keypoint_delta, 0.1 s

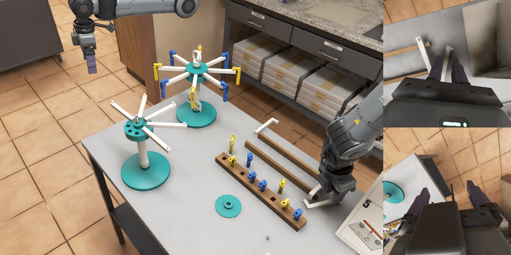R -371 570 962, -9 100 -3, -39 0 92, 94. L 413 745 515, 25 97 7, 26 0 -97, 26. Base. Camera 1594, 0 68 73, 100 0 0

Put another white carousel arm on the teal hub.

R500500500 L501505500 B500500500
